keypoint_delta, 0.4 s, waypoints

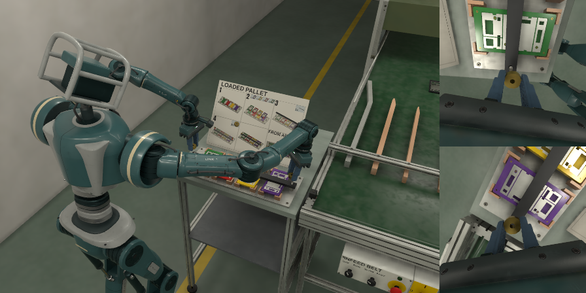R 269 1032 1170, -18 98 -8, -30 3 95, 27. L -129 1031 1366, 0 100 0, -57 0 -82, 27. Base. Camera 1121, -1 60 80, 100 1 0

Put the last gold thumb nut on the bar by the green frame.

R502506502492501526508499474 L501506502514500521484500479 B500500500
